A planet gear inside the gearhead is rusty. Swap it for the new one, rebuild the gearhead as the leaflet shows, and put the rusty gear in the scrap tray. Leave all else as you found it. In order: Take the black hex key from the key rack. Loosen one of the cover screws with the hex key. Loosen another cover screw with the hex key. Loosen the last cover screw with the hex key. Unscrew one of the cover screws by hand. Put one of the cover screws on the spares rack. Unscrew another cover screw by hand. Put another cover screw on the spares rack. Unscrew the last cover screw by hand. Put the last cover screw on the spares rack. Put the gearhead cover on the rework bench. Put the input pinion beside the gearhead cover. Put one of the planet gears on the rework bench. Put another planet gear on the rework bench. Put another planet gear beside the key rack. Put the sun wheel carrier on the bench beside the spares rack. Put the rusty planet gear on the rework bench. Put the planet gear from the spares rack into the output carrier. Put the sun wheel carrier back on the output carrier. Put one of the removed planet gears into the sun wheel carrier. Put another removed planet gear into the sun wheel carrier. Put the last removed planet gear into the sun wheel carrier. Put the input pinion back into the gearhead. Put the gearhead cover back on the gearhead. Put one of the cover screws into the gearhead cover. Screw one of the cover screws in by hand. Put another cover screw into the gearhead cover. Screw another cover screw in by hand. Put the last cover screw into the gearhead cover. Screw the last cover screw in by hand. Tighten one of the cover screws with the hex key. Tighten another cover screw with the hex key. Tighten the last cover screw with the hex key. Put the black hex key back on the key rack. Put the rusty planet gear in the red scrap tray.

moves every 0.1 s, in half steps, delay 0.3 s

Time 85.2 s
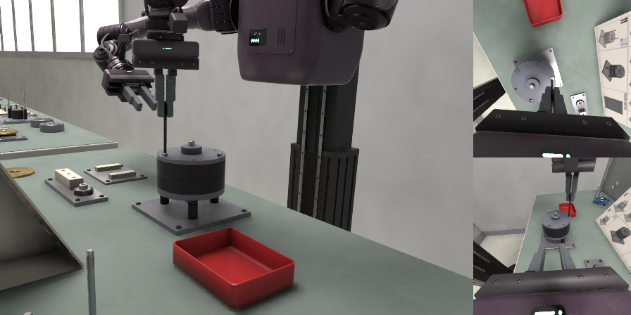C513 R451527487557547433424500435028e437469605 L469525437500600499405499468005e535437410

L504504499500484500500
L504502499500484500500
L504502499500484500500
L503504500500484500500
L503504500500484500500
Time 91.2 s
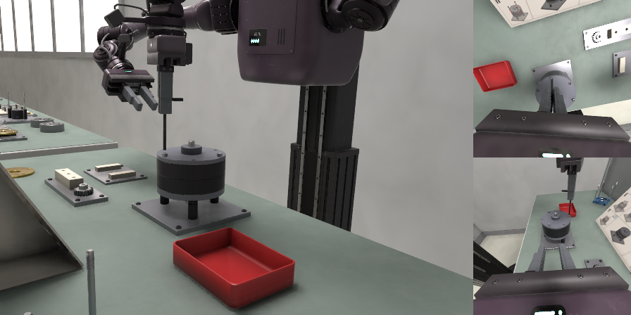C513 R451527487557547433424500435028e437469605 L469524437499600499469501595005e536424417

hold
hold
hold
L503500500
hold
hold
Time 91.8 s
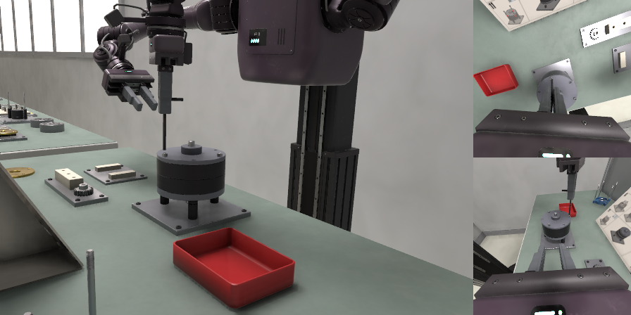C513 R451527487557547433424500435028e437469605 L469523437499600499472500596005e537423418

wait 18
L504502499
L504504499
L503504500
L503504500
L503504500
L503504500
L503504500
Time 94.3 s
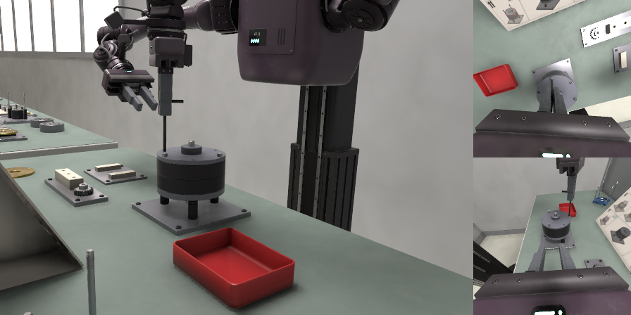C513 R451527487557547433424500435028e437469605 L469524437499600499472500596005e536424418

hold
hold
hold
hold
hold
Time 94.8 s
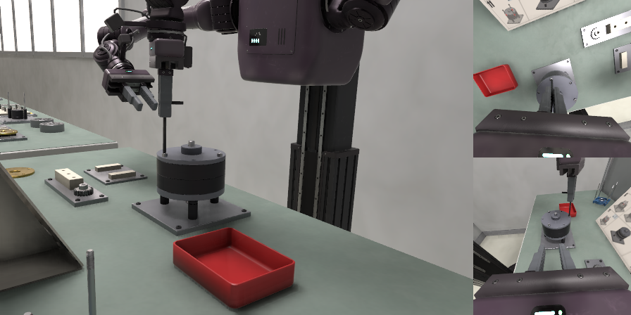C513 R451527487557547433424500435028e437469605 L469525437499600499472501596005e536424418

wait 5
L504502499
hold
L503500500
hold
L504498499
hold
hold
L503498498
hold
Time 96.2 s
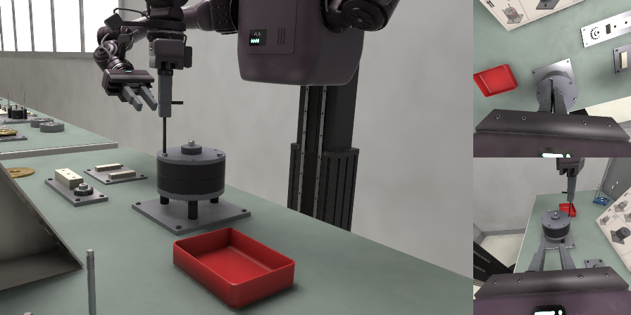C513 R451527487557547433424500435028e437469605 L469525437499600499472500596005e536424418

hold
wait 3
L503502500
L503504500
L503504500
L501504502500504500500
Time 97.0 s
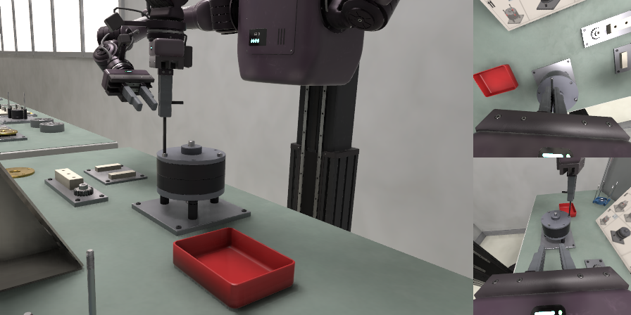C513 R451527487557547433424500435028e437469605 L469525437499600499472500596005e536424418

L501504502500512500500
L504504499501518502500
L504504499501518502500
L504504499501518502500
L503504500500520500500
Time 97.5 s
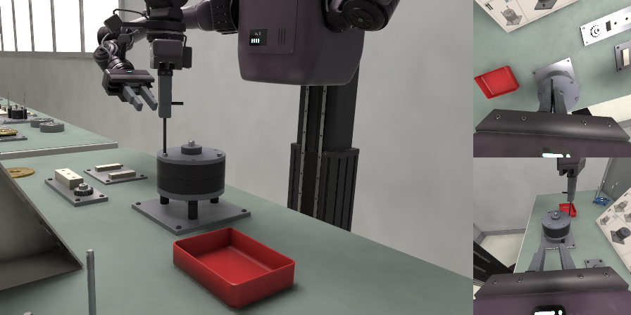C513 R451527487557547433424500435028e437469605 L469525437500600499477501597005e536424418

L503504500500520500500
L503504500500518500500
L503504500500518500500
L504504499501520502500
L504504499501520502500
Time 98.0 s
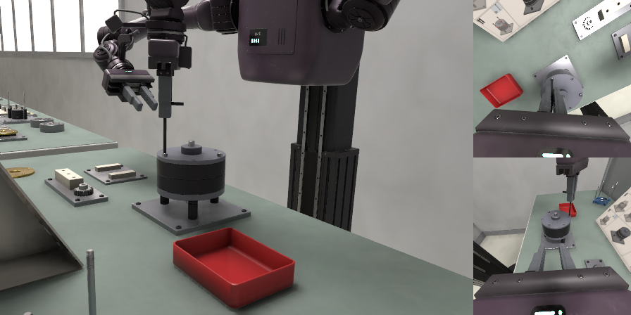C513 R451527487557547433424500435028e437469605 L469525436499600499495501600005e536423419

L503504500500518500500
L503498500500492500500
hold
hold
hold
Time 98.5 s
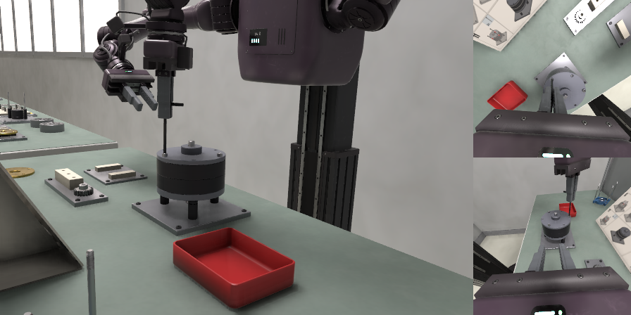C513 R451527487557547433424500435028e437469605 L469526436499600499509501600005e536422419

hold
L503498500
L503500500
L503502500
hold
L503504500500498500500
L503502500500494500500
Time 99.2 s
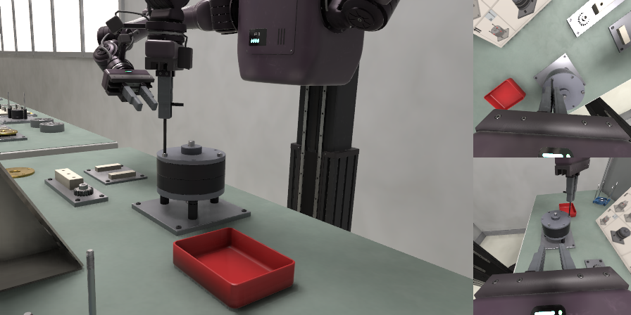C513 R451527487557547433424500435028e437469605 L469526436499600499504501600005e536423419

L503502500500490500500
L504500499501488502500
L504500499501488502500
L503500500500488500500
L504500499500488500500
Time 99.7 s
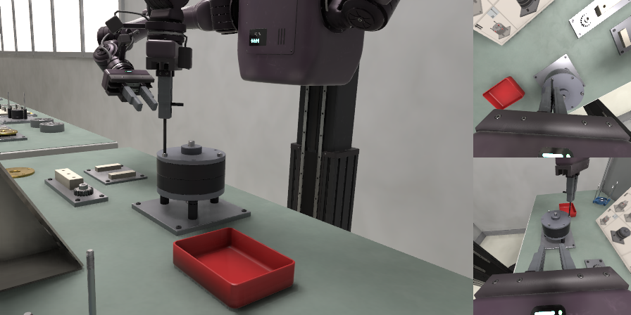C513 R451527487557547433424500435028e437469605 L469526436499600499499501600005e536423419

L503500500500488500500
L503500500500488500500
L503500500500488500500
L503500500500488500500
L503500500500488500500
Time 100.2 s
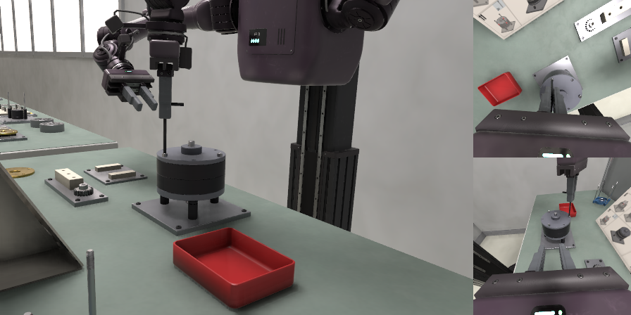C513 R451527487557547433424500435028e437469605 L469526436499600499487501599005e536424418

L504500499501488502500
L504500499501488502500
L504500499500488500500
L504500499500488500500
L504500499500490500500
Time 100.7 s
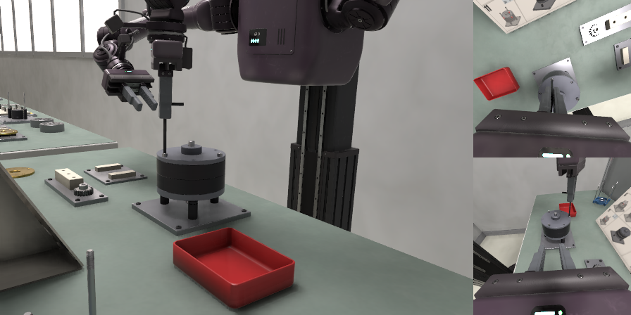C513 R451527487557547433424500435028e437469605 L469526436499600499476500597005e536425417

L504500499500490500500
L504500499500488500500
L504500499500488500500
L503500500499488498500
L503500500499488498500
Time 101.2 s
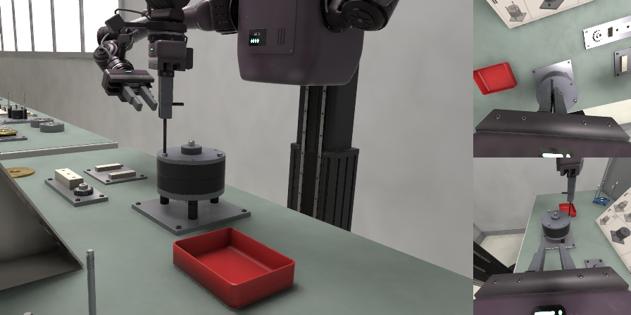C513 R451527487557547433424500435028e437469605 L469526436499600499466500594005e537426416

L503500500500488500500
L503500500500490500500
L503498500500490500500
L503500500500488500500
L503500500500488500500
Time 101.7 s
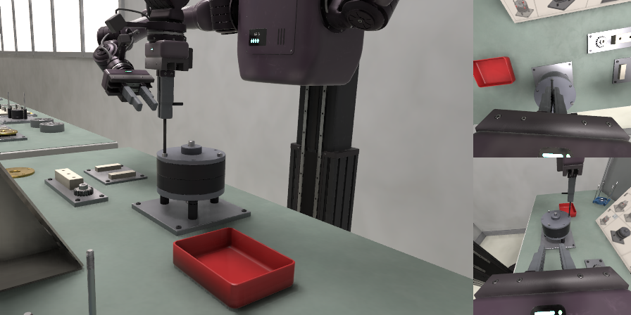C513 R451527487557547433424500435028e437469605 L469526436499600499456500590005e536426416

L504500499500488500500
L503500500500488500500
L504500499500490500500
L504500499500490500500
L504500499501488502500
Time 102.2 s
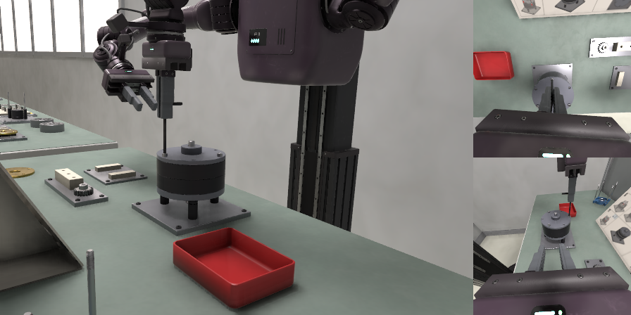C513 R451527487557547433424500435028e437469605 L469526436499600499446501584005e536427416

L504500499500488500500
L506500501500488500500
L506500501500488500500
L504500499502490499500
L504500499502490499500
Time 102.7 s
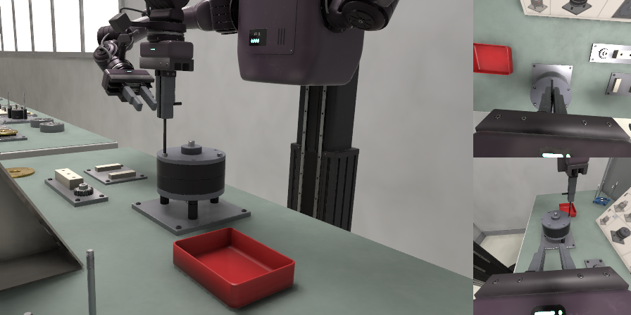C513 R451527487557547433424500435028e437469605 L469526436499600499438500579005e536428415

L504500499500488500500
L503498500499488498500
L503500500499488498500
L503500500500488500500
L503500500500490500500
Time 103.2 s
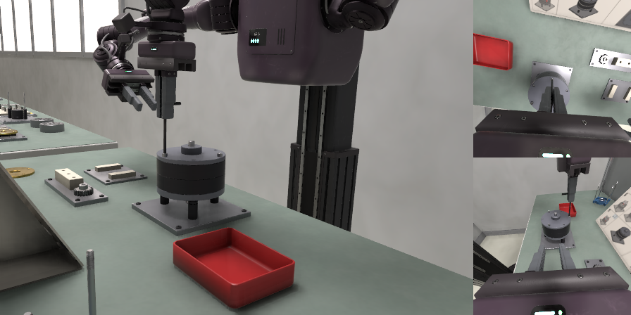C513 R451527487557547433424500435028e437469605 L469526436499600499429500571005e537429414

L503500500500490500500
L503500500500488500500
L503500500500488500500
L504500499500488500500
L506500501501488502500
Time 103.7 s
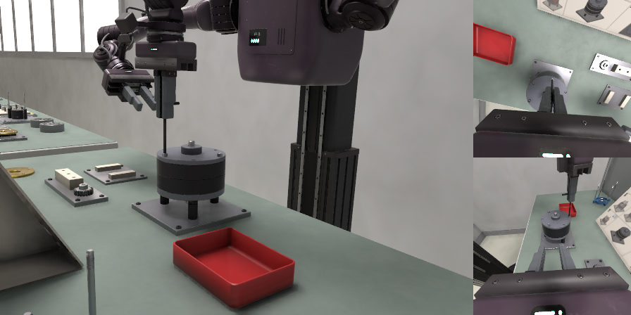C513 R451527487557547433424500435028e437469605 L469526436500600499422501563005e536430414

L506500501501490502500
L504498499502490499500
L503500500500488497500
L503500500499488498500
L503500500500488500500
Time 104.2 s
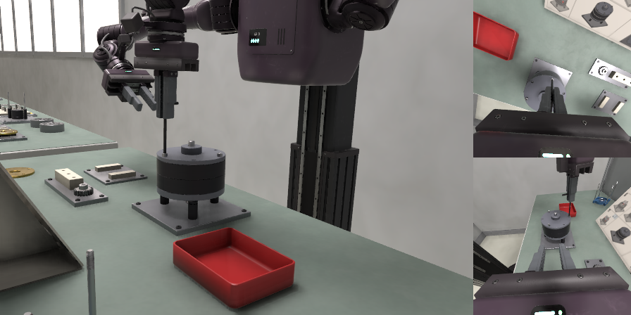C513 R451527487557547433424500435028e437469605 L469526436499600499416500554005e536431413

L504500499501490502500
L503500500500490500500
L504500499500488500500
L506500501500488500500
L506500501500488500500
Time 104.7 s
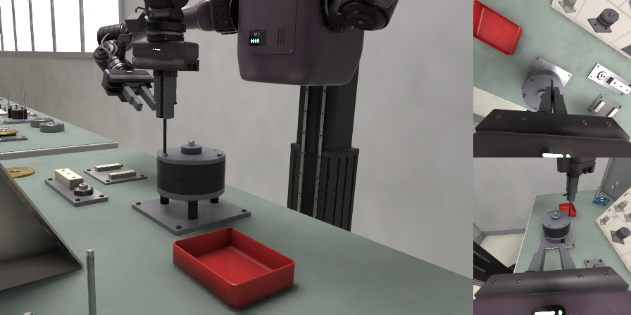C513 R451527487557547433424500435028e437469605 L469526436499600499411500545005e536431413

L504500499502488499500
L504500499502490499500
L506500501500490500500
L504498499500488500500
L504500499502488499500
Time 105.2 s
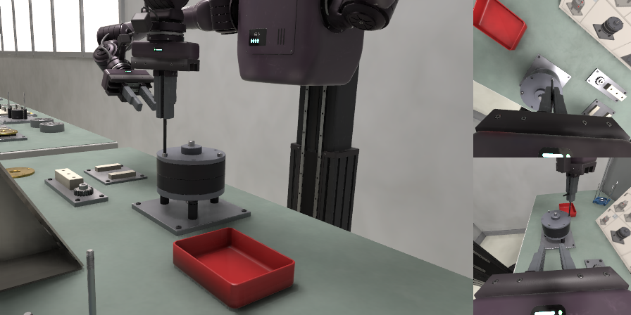C513 R451527487557547433424500435028e437469605 L469526436500600500406500534005e536432412

L503500500499488498500
L503500500499488498500
L503500500500490500500
L503500500500490500500
L506500501500488500500
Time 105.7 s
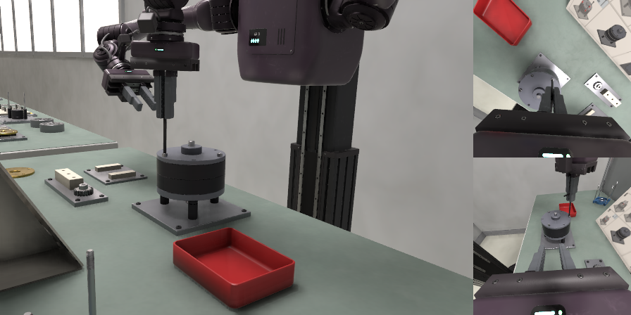C513 R451527487557547433424500435028e437469605 L469526436500600499403500525005e536433412

L506500501500488500500
L506500501500488500500
L504500499502488499500
L504500499502490499500
L506500501500490500500
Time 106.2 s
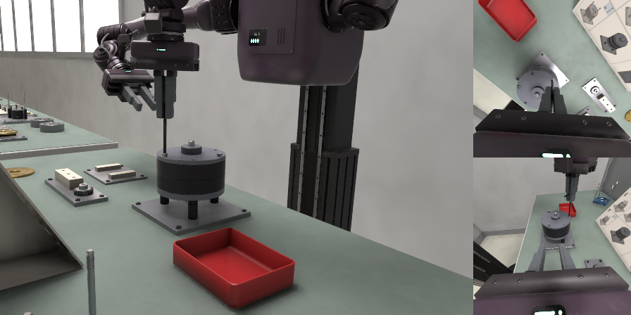C513 R451527487557547433424500435028e437469605 L469526436500600499401500513005e536434412

L504498499500488500500
L504500499502488499500
L503500500500488497500
L503500500499490498500
L504500499500492500500
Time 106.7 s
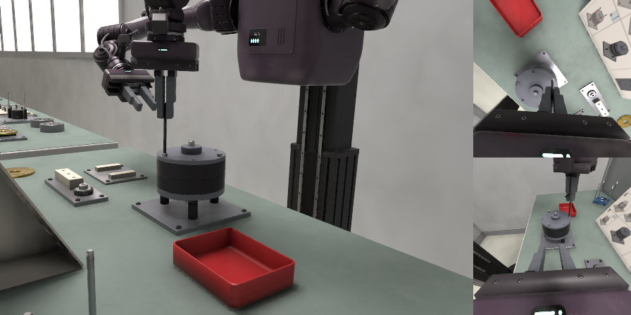C513 R451527487557547433424500435028e437469605 L469526436500600500400500502005e536435411

L504500499
hold
hold
hold
L503502500
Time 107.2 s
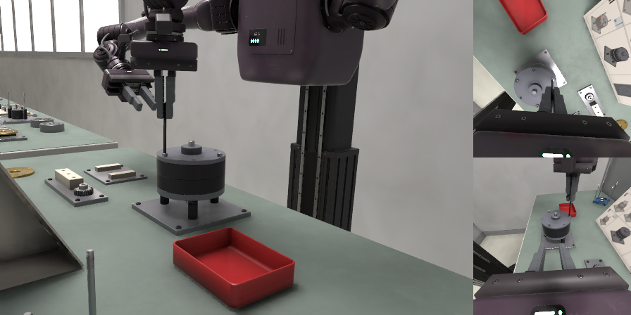C513 R451527487557547433424500435028e437469605 L469526436500600500400500495005e536435411

hold
L504504499
hold
hold
hold
hold
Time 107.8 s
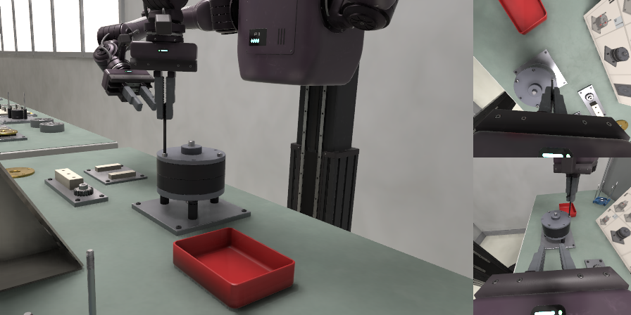C513 R451527487557547433424500435028e437469605 L469526436500600500400500495005e536435411

L504504502
hold
hold
L504504499
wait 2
L504506499
hold
L504508499500492500500
L504508499500478500500
L506508501500470500500
L504506499502468499500
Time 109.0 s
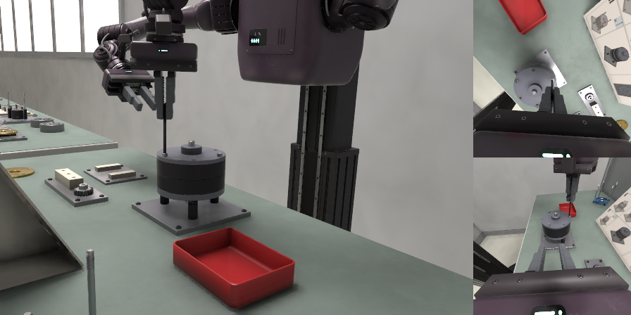C513 R451527487557547433424500435028e437469605 L469526436500600500400500495005e536435411

L504506499502466499500
L504508502499466498500
L504506502499466498500
L504506499502466499500
L504508499503466500500
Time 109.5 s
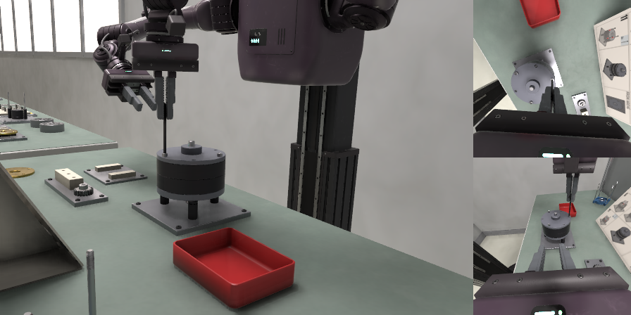C513 R451527487557547433424500435028e437469605 L469526436500600500404500473005e536437410

L504506502500466500500
L506506501500466500500
L503506500502466499500
L503508500502466499500
L503508500502466499500
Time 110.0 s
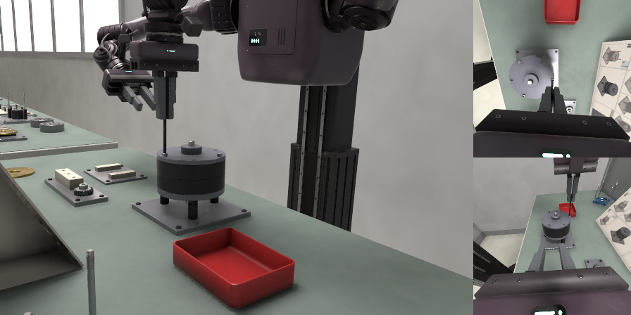C513 R451527487557547433424500435028e437469605 L469526436500600499419500441005e535439409

L504506499503466500500
L506506501501466502500
L503506500500466500500
L504508499502466499500
L503506500502466499500
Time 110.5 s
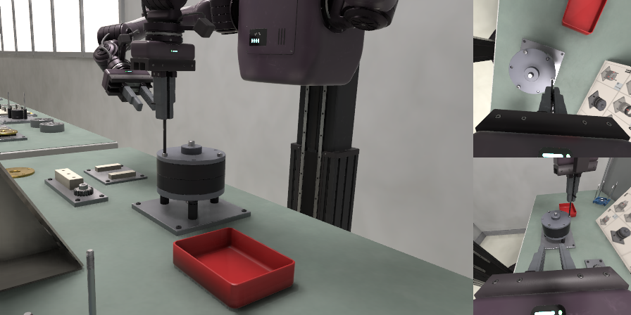C513 R451527487557547433424500435028e437469605 L469526436500600500442500419005e535442408

L503506500500466500500
L503508500500466500500
L504508499503466500500
L504506499503466500500
L504506502500466500500
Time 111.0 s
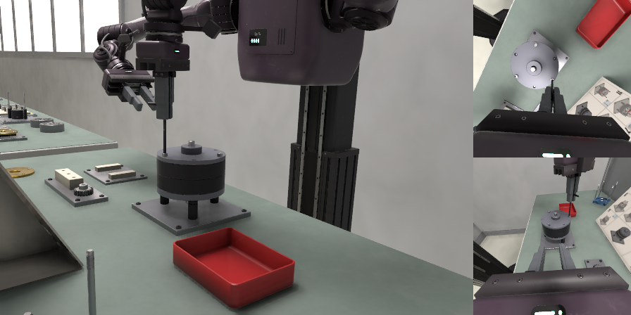C513 R451527487557547433424500435028e437469605 L469526436500600500470500405005e535444408

L503506500500466500500
L503508500502466499500
L503508500502466499500
L503506500500466500500
L504502499501476502500
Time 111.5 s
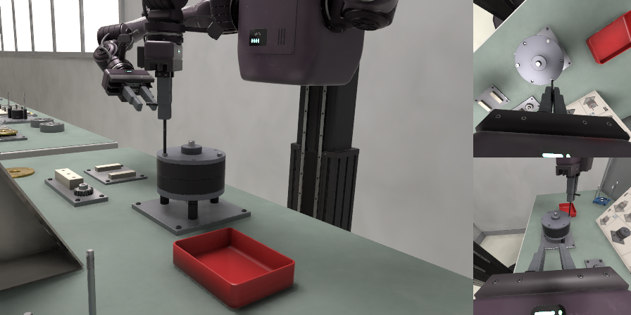C513 R451527487557547433424500435028e437469605 L469526436500600500501500400005e535446407

L503496498503494500500
L503496498502506499500
L504496499500508500500
L504496502498506501500
L503494500
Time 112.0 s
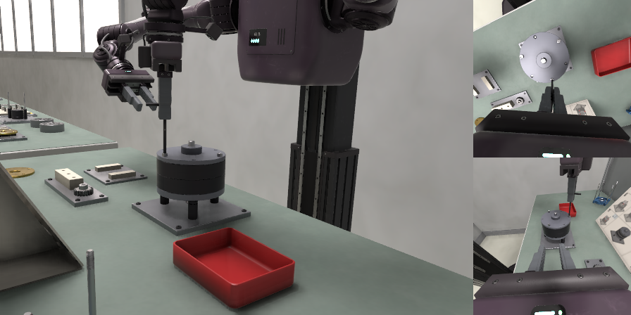C513 R451527487557547433424500435028e437469605 L469526436500600501523501403005e536447406

L503492500
L503492500
hold
hold
hold
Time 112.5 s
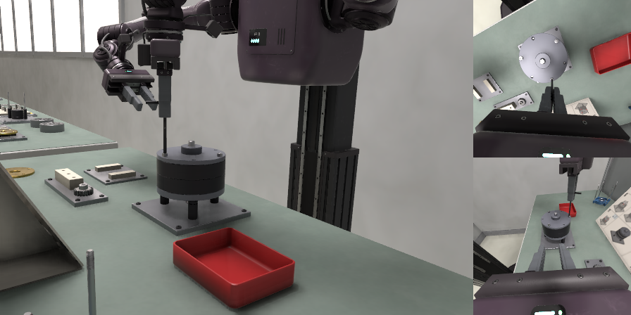C513 R451527487557547433424500435028e437469605 L469525436500600501519501402005e536446407

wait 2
L504498502498500501500
Le501490502
L504498499500520503500e503472507
L506500501500556503500e505444519
L504500502500582500500e501450520
L503498500500588500500
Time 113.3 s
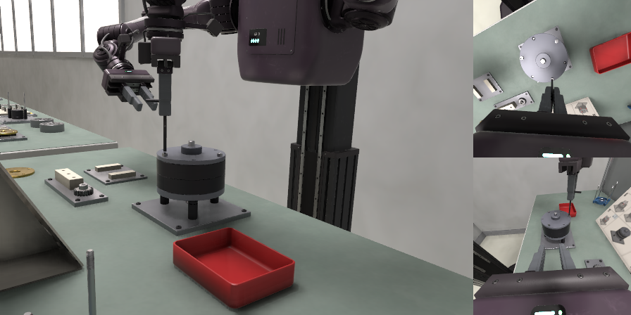C513 R451527487557547433424500435028e437469605 L469524436500600500519500402005e536446407

L502498499500588500500
L504500499498588501500e499482511
L504500499498590501500
L503498500500590500500
L503498500500588500500
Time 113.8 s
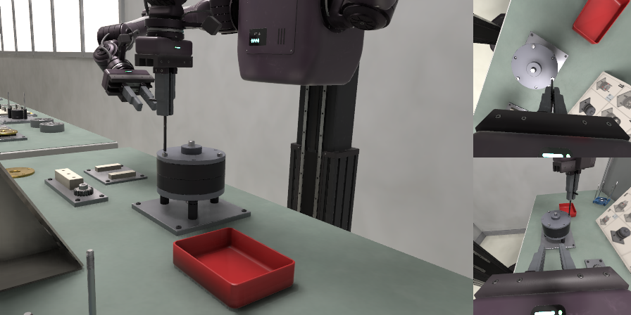C513 R451527487557547433424500435028e437469605 L469524436499600501451500413005e537436410

L504498499498588501500e497480512
L503498500498590501500
L503498500500590500500
L504500499500590500500e497482515
L502500499500590500500
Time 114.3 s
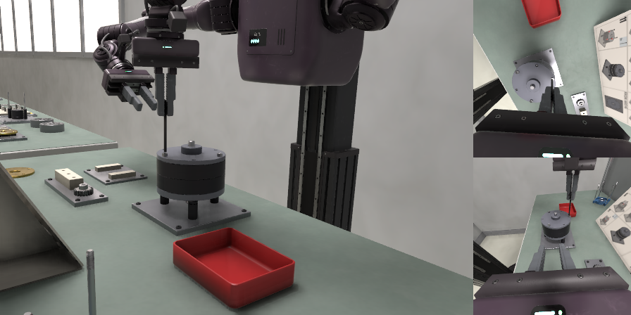C513 R451527487557547433424500435028e437469605 L469524436500600500402500480005e537431413

L503498500500588500500
L504498499500588503500
L506498501500590503500e498478517
L504498499500590500500
L503498500500588500500
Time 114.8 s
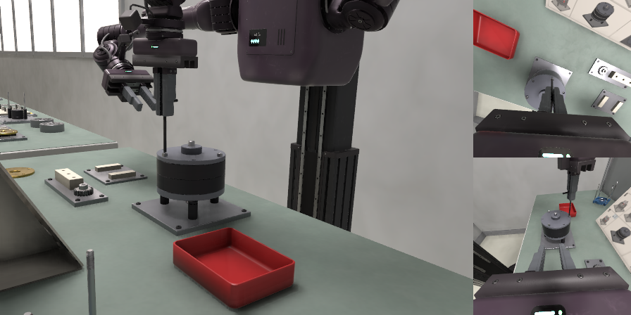C513 R451527487557547433424500435028e437469605 L469524436500600500421500561005e536425417

L502500499500588500500e495500504
L503498500498590501500
L503498500498590501500e497502500
L503498500500590500500
L504500499500588500500e497500502
